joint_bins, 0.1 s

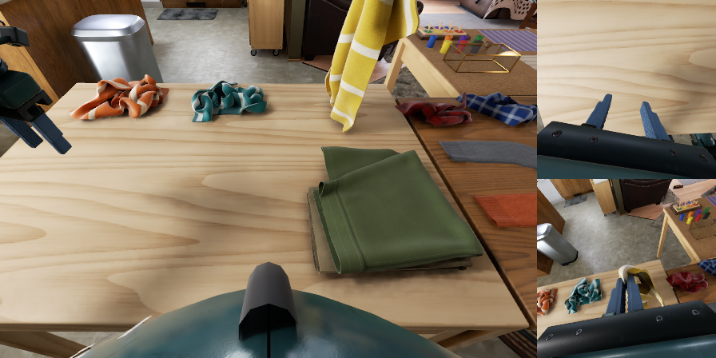R joints 112 26 -80 58 -111 75 34, 704 -209 1220, 76 -1 -65, -2 -100 0, 6. L joints 91 71 -76 103 92 -99 17, 442 372 980, 9 -3 -100, -27 -96 0, 50. Torso joints 333. Base. Head 0 48. Camera 108 0 1259, 67 0 -74, 0 -100 0

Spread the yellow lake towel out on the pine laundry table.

129 127 128 127 128 128 126 16 128 128 128 128 128 128 128 116 128 128 128 128 128 128
